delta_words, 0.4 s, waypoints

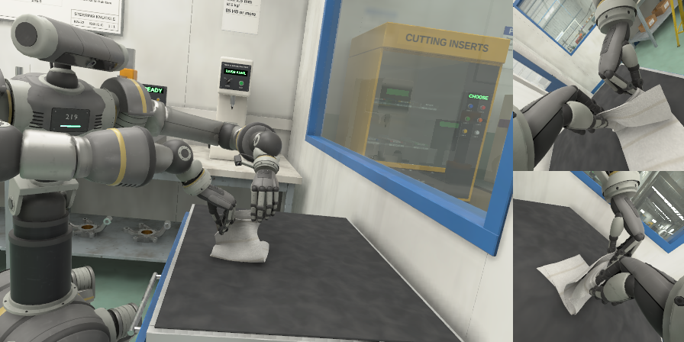R -49 301 802, 8 99 14, 98 -10 19, 0, tips 16 40 104, 25 48 107, 4 38 104, -11 38 102, -23 40 92. L 33 272 823, 4 98 -19, 7 18 98, 0, tips 14 -36 105, 20 -47 107, 5 -46 108, -11 -39 102, -23 -40 92. Camera 383, 2 20 98, 99 -12 0

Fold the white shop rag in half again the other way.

R left 5 up 2 away 33 tipnear 12 cw 7 tipright 3t499516492i491482493m500498498r500500500l500500500 L right 12 down 7 away 16 tipnear 3 tipleft 2 open 1t505461477i496526487m499516491r500500500l500500500
